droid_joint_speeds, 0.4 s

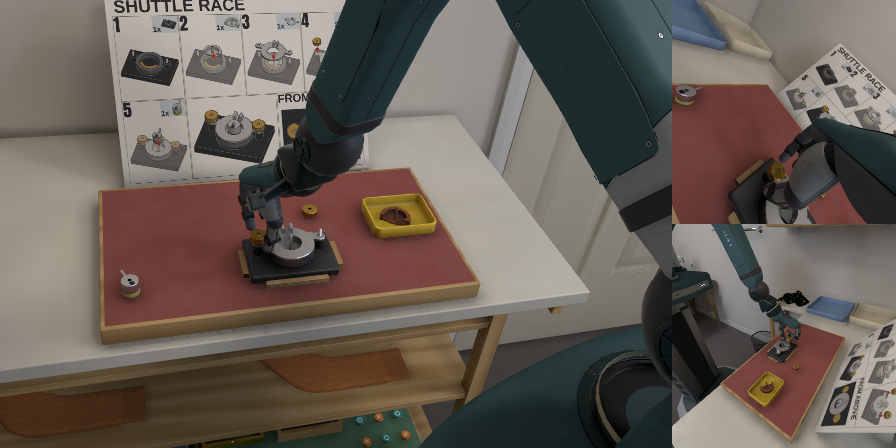R joints -3 48 111 -16 2, 614 41 77, 0 2 -100, 100 2 0, 21, tips 15 22 124, 15 72 125, 6 43 74. Torso joints 716. Base. Camera -46 398 689, 63 -47 -62, -53 -84 9

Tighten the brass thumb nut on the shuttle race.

[-0.09, 0.00, 0.08, -0.22, -1.16, 0.79, 0.000, 0.000, 0.000, 0.000, 0.000, 0.000, 0.000, 0.000, 0.000, 0.000, 0.000, 0.000, 0.000]
